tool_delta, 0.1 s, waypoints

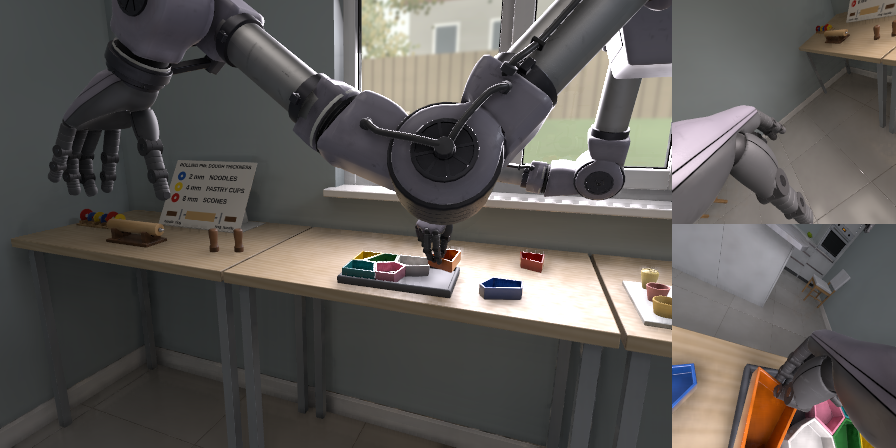R 260 343 1061, 7 100 4, -72 8 -69, 0, tips 15 40 124, 21 54 126, 5 53 125, -12 43 56, -28 40 51. L -255 77 530, 0 100 0, 88 0 -47, 96, tips 15 12 123, 26 -105 124, 5 -106 125, -16 -106 122, -40 -102 103. Base. Camera 429, 0 23 97, 100 1 0

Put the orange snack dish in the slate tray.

R489516500501499483500t504526488i499485494m500488494r500499500l500499501 L500500500 B500500500
